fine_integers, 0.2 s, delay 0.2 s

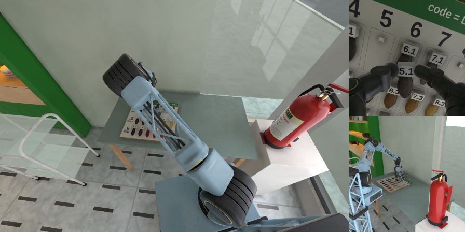R 797 181 73, -1 0 -100, -6 -100 0, 22, tips 0 -24 175, 30 95 176, 0 21 178, -30 94 176. Camera 14 186 916, 61 -14 -78, -23 -97 0
79686,18094,7301,-31392,980,109,2201,0,-2431,17539,3034,9512,17628,0,2100,17770,-3034,9434,17626

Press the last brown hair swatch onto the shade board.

83743,22683,5802,-30981,5119,-20,743,0,-1076,17082,3034,9560,17624,0,-58,16898,-3034,9413,17634
